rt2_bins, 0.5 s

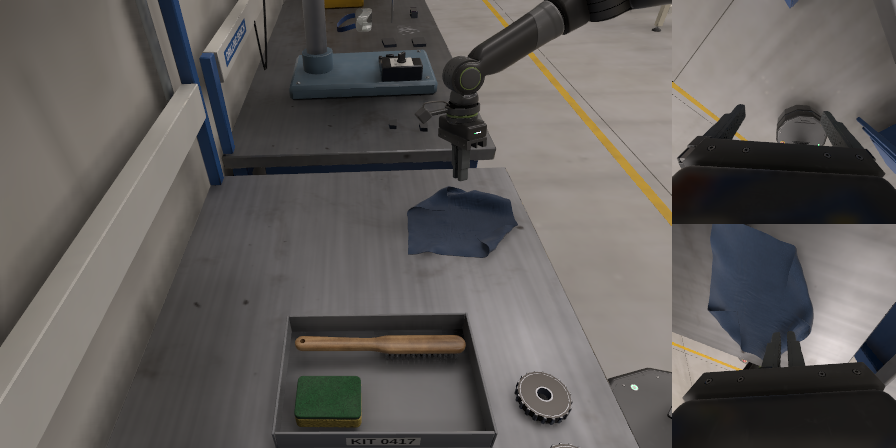R 263 -670 979, 11 18 -98, -39 -90 -21, 9. L 641 234 995, 0 0 -100, 0 -100 0, 110. Camera 1010 -242 1547, -50 -57 -65, -72 69 -5

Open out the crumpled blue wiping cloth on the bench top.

0 153 144 116 90 148 179 233 128 128 128 128 128 128 0
